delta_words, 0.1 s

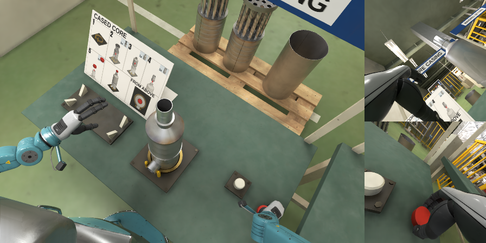R 368 940 80, 0 100 0, 88 0 47, 43, tips 15 16 124, 21 74 125, 4 74 125. L -230 706 353, 66 49 57, -41 87 -27, 96, tips 15 12 123, 21 -106 124, 4 -106 126. Base. Camera 956, 5 90 43, 100 -6 0

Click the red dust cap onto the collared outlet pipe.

R close 16t502531492i500479495m500490498 L right 0t500500500i500499500m500500500 B500500500
